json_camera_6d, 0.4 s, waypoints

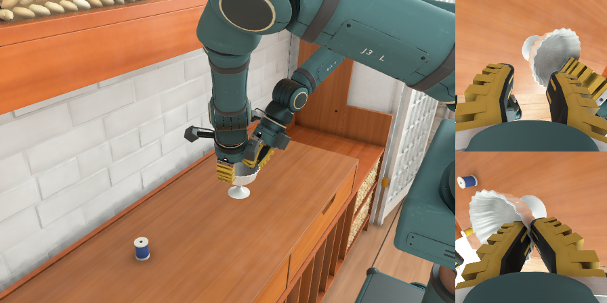R 62 30 1026, -47 87 16, 58 18 79, 1. L 10 32 910, 3 54 84, 36 -79 50, 37. Camera 664, 1 -88 -47
{"right": {"position": [0.062, 0.030, 1.026], "rotation": [-0.660, -0.468, 0.588, 0.583, 0.176, 0.793], "gripper": 0.001}, "left": {"position": [0.010, 0.032, 0.910], "rotation": [-0.934, -0.283, 0.217, 0.356, -0.789, 0.500], "gripper": 0.037}}

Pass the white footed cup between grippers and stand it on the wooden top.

{"right": {"position": [0.061, 0.028, 1.027], "rotation": [-0.661, -0.468, 0.586, 0.578, 0.180, 0.796], "gripper": 0.000}, "left": {"position": [0.013, 0.063, 0.962], "rotation": [-0.936, -0.282, 0.212, 0.352, -0.781, 0.516], "gripper": 0.036}}
